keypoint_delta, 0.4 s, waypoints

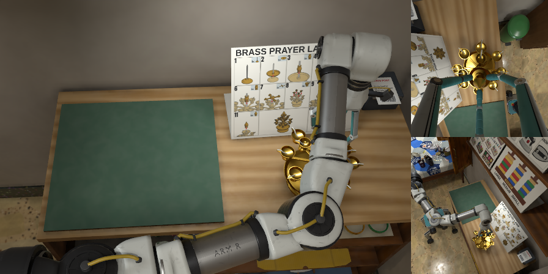R 349 925 631, 0 100 0, -59 0 -81, 38, tips 0 -25 200, 23 13 199, -22 13 199. Base. Camera 1183, 2 83 55, 100 -3 0

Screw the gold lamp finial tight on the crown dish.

R500500500493500492508500506t500506500i496498500m504498500 B500500500
